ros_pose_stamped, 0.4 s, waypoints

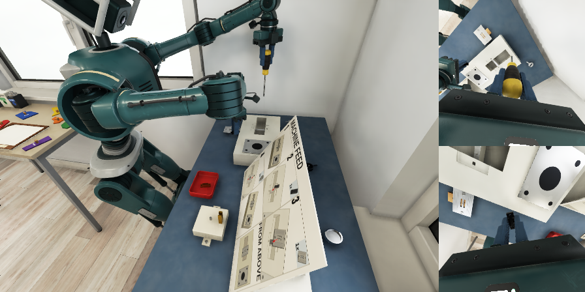R 423 -12 107, -1 0 -100, 27 -96 0, 13. L 590 161 321, 0 1 -100, 94 34 0, 29. Base. Camera 316 -705 577, 4 79 -62, 99 -10 -7
right_pose: {position: {x: 0.4226, y: -0.0117, z: 0.1067}, orientation: {x: 0.991, y: 0.135, z: -0.003, w: 0.000}}
right_gripper: {position: 0.0129}
left_pose: {position: {x: 0.5897, y: 0.1611, z: 0.3211}, orientation: {x: -0.575, y: -0.818, z: -0.003, w: 0.000}}
left_gripper: {position: 0.0289}
base: {forward: 0.0000, left: 0.0000, turn_left: 0.000}

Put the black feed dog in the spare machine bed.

right_pose: {position: {x: 0.5076, y: 0.0339, z: 0.1065}, orientation: {x: 0.995, y: -0.095, z: 0.000, w: -0.002}}
right_gripper: {position: 0.0000}
left_pose: {position: {x: 0.5898, y: 0.1613, z: 0.3213}, orientation: {x: -0.575, y: -0.818, z: -0.003, w: 0.000}}
left_gripper: {position: 0.0000}
